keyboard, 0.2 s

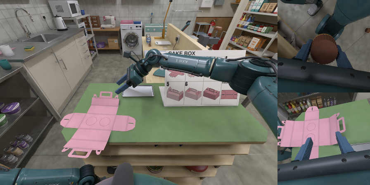R -94 315 425, -76 64 -4, -6 0 100, 60. L -165 731 73, 20 94 -28, -82 0 -58, 57. Base. Head -6 39. Camera 1344, 0 64 77, 100 0 0

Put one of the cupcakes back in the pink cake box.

L> a5 r2 w1 q1 x4
